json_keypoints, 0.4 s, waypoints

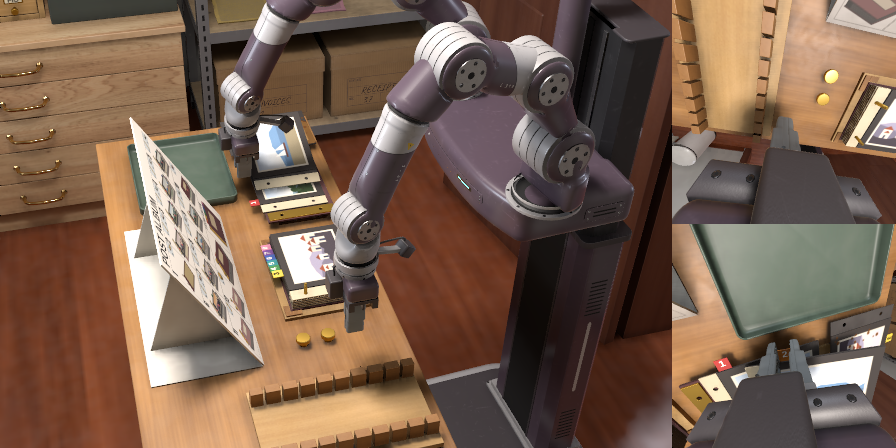R 466 -308 912, -3 -26 -97, -5 -96 26, 18. L 419 246 967, -1 0 -100, -6 -100 0, 0. Base. Camera 842 1343 2129, -26 -73 -63, -95 32 2
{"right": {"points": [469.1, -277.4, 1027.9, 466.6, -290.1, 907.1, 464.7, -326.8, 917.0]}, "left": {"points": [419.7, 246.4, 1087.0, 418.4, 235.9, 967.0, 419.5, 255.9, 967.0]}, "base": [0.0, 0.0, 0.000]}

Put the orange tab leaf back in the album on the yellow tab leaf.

{"right": {"points": [471.4, -238.8, 1026.0, 466.8, -286.7, 915.0, 465.5, -312.3, 930.2]}, "left": {"points": [419.7, 247.0, 1086.8, 418.2, 234.8, 966.9, 419.6, 258.1, 966.8]}, "base": [0.2, 0.1, 0.000]}
